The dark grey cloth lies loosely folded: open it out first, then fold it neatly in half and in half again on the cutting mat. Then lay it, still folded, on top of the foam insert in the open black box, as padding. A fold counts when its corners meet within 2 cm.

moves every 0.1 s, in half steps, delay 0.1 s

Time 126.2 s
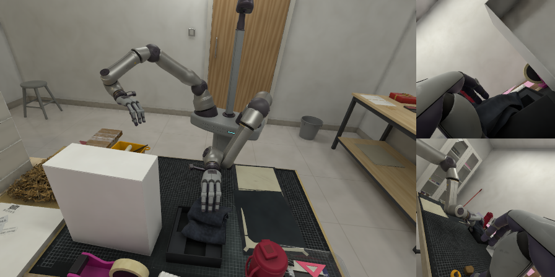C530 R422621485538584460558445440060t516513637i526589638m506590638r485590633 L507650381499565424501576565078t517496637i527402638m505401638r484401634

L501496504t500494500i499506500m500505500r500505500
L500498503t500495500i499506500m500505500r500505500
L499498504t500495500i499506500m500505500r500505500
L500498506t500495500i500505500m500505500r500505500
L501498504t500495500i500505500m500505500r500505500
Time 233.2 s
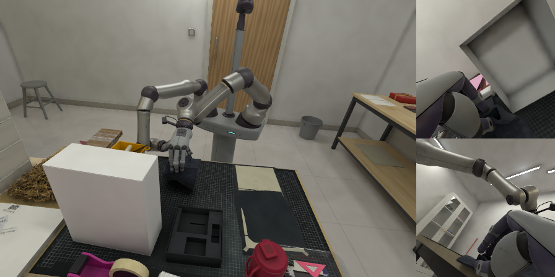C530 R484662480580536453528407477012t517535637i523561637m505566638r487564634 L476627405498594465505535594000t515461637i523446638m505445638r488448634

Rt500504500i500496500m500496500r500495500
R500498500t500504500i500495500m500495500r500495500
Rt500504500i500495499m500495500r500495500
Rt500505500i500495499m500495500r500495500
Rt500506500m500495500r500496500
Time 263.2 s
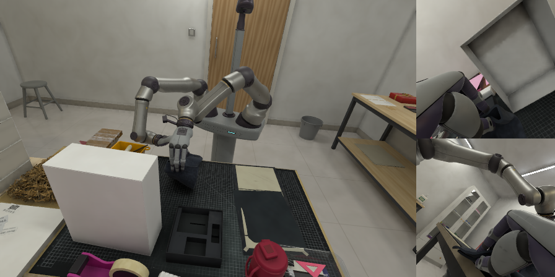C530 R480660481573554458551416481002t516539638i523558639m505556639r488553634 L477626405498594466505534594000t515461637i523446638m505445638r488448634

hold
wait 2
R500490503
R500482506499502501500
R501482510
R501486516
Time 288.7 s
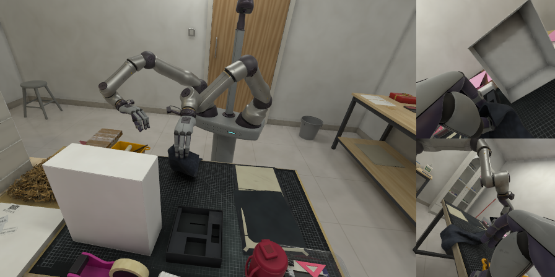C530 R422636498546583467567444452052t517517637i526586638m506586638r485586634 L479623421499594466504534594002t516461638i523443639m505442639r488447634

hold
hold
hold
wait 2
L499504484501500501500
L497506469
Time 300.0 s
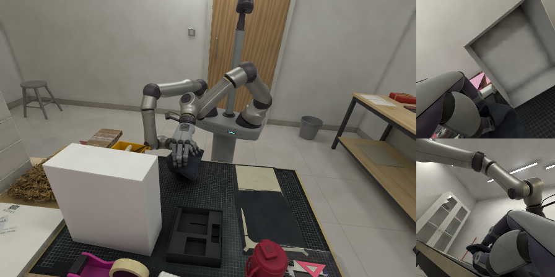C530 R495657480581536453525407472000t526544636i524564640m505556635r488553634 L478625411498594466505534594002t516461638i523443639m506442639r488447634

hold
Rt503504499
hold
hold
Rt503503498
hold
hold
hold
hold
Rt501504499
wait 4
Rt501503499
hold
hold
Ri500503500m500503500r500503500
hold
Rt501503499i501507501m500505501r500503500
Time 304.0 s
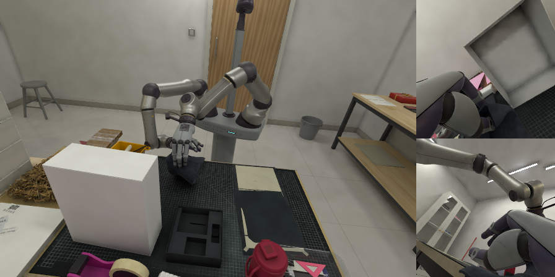C530 R495658484580536453525407472031t536547635i527598641m506591642r485588639 L478625411498594466505534594002t516461638i523443639m506442639r488447634

R497512540t501500499i500503499m500505499r500504499
R493518541i500503499m500505499r500505499
R490524541t501501499i500503499m500506499r499506499
R489528534i500503499m500506499r499506499
R489526525i500503499m500506499r499506499
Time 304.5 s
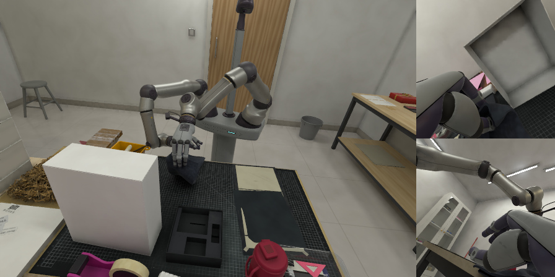C530 R493662495580536453525407472037t537548634i527603641m505600640r484596638 L478625411498594466505534594002t516461638i523443639m506442639r488447634

R491516514i501507499m500506500r499506499
R497506506i501507498m500506499r499506499
Ri501506498m500506499r499506499
Rt500501500m500505499r499506499
Rt493486503i499491501m500482499r501486498
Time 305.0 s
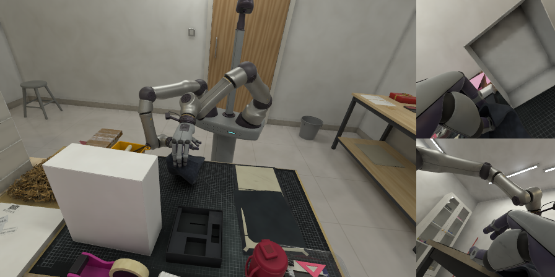C530 R492665498581536453525407472046t537548634i528611638m505609639r483605636 L478625411498594466505534594002t516461638i523443639m506442639r488447634

R503496500t482464503i498481500m500480499
R507494501t483469502
R509498494t487479500i499490499
R509502486i500495499
R509504483
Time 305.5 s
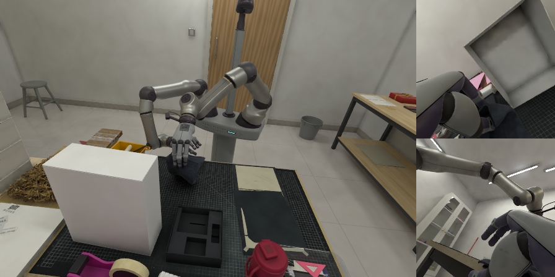C530 R493665497581536453525407472060t518515637i526592639m506590638r485591634 L478625411498594466505534594002t516461638i523443639m505442639r488447634

R509504483
R507502484i500499500
R504500484
R501500490
hold
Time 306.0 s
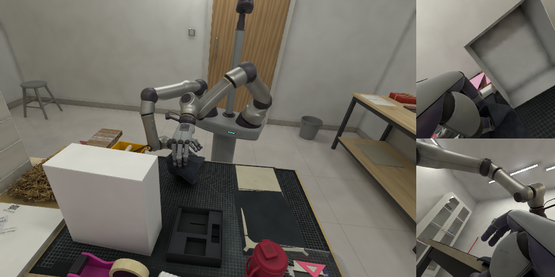C530 R495665493581536453525407472060t517514637i526590638m505590638r485591634 L478625411498594466505534594002t516461638i523443639m506442639r488447634

hold
R483496494t500497500i500502500m500502500r500502500
R466494489499500501500t500492500i501507500m500507500r499507500
R452496483497498503500m500507500
R444498477494498503500
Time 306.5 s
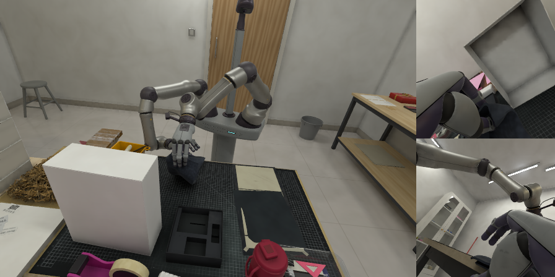C530 R490665491580536453526407472069t517509637i526594638m506594638r484595634 L478625411498594466505534594002t516461638i523443639m506442639r488447634

R441500472494498503500i500502500
R446500469494498503500
R461504469
R476508470499500501500
R489514477
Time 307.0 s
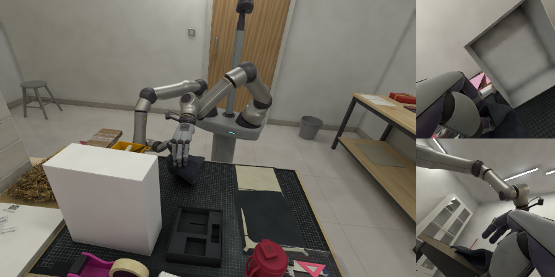C530 R476665483581536453528407477075t517506637i527597638m505597638r484597634 L478625411498594466505534594002t516461638i523443639m506442639r488447634

R496518487
R499518496
R499516499
R500510500
R500504500
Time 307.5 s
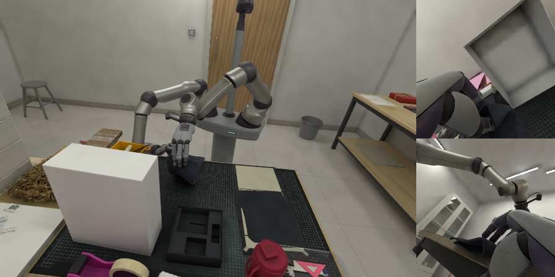C530 R475669480581536453529407477075t517506637i527597638m505597638r484597634 L478625411498594466505534594002t516461638i523443639m505442639r488447634

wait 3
R500502500
R499506501
R496506501
R492502500
R489500500
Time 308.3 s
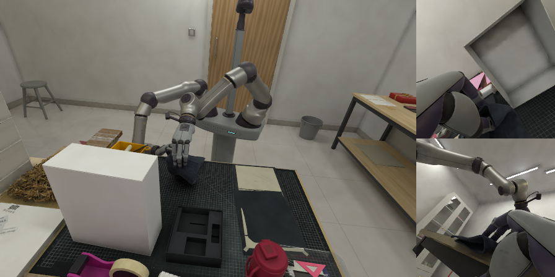C530 R475671480580536453529407477075t517506637i527597638m506597638r484597634 L478625411498594466505534594002t516461638i523443639m505442639r488447634

R489500500
R490500499
R493500499
hold
R499500501
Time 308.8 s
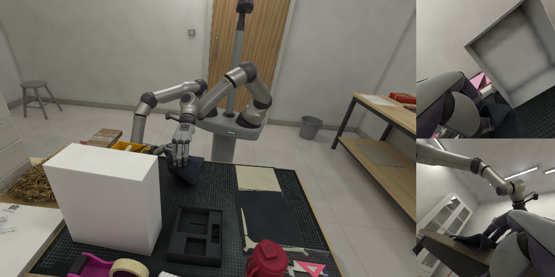C530 R472671480580536453529407477075t517506637i527597638m506597638r484598634 L478625411498594466505534594002t516461638i523443639m505442639r488447634

hold
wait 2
R496500499
R492500497
R489500497
R490502499
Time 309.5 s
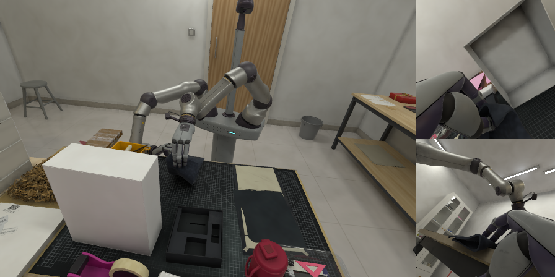C530 R471671480580536453529407477075t517506637i527597638m506597638r484598634 L478625411498594466505534594002t516461638i523443639m506442639r488447634

R492502500
R492500500
R494494500
R497488500
R500484500
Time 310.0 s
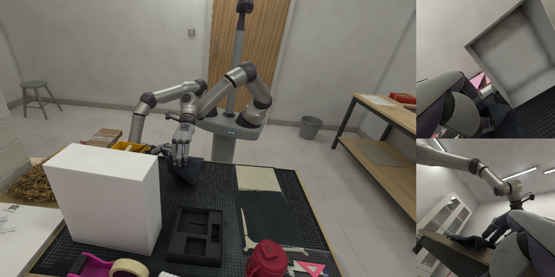C530 R469670480580536453529407477075t517506637i527597638m505597638r484598634 L478625411498594466505534594002t516461638i523443639m506442639r488447634

R499482501
R500482506
R501484510
R501490507
R500498503
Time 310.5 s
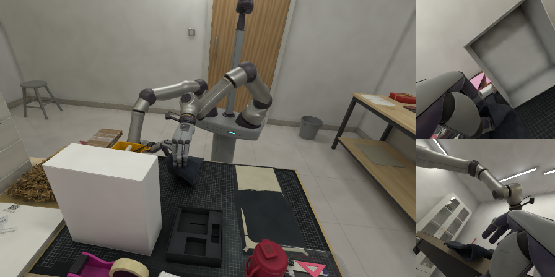C530 R469665481580536453529407477075t517506637i527597638m506597638r484598634 L478625411498594466505534594002t516461638i523443639m506442639r488447634

hold
hold
R490496532
R481488564500500503500
R480468571507500513500
R481450564514500523500
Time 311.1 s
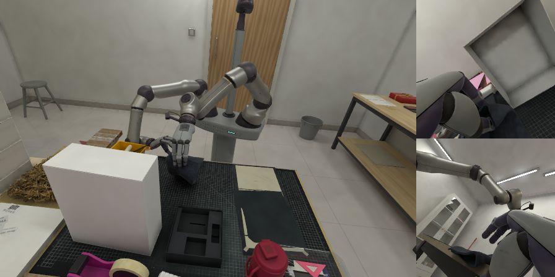C530 R466664490579538453530408476075t517506637i527597638m506597638r484598634 L478625410498594466505534594002t516461638i523443639m505442639r488447634

R470434558517500528500
R453430549518500530500 L499498504
R433438527517500528500 L501488527500498500500
R418452503515502527500 L505480551500496500500
R410458491513502524500 L507482564497496500500
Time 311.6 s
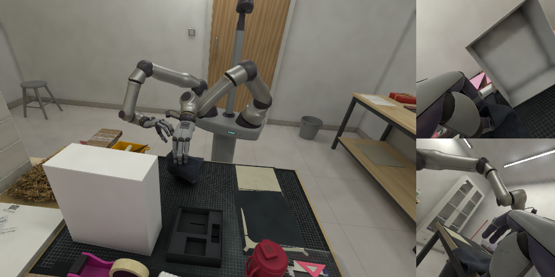C530 R453648502565564460552423463075t517506637i527597638m506597638r484598634 L479623415498594466504535594002t516461638i523443639m505442639r488447634

R407458488511502523500 L505488568494498497500
R411460487511504520500 L504496569490500496500
R418464488510504518500 L505504571490502496500
R431470490508504517500 L505512571489502494500
R445476493506502514500 L507520569486502494500
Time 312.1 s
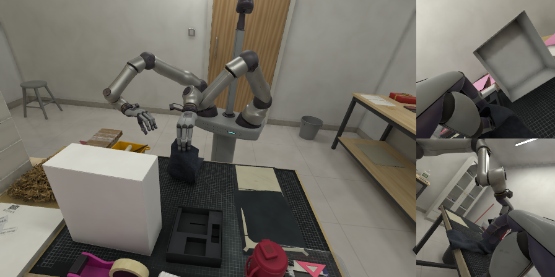C530 R428638499550579466565439454075t517506637i527597638m505597638r484598634 L480622433500591458505542591002t516461638i523443639m506442639r488447634

R469488494 L504528566486502494500
L504534564486500494500
R500500500501502501500 L505538562483500494500
L504542561483500494500
R500500500500500500500 L504544558483500491500
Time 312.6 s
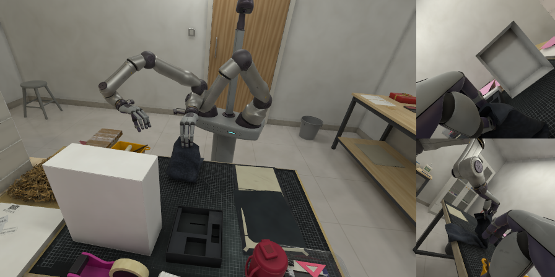C530 R422636499545583467567444452075t517506637i527597638m505597638r484598634 L482629451504583444509555583002t516460638i523443639m506442639r488447634

L503548557482500490500
L504550555479500490500
L504550552476500490500
L503550551479500490500
L504548550484500490500
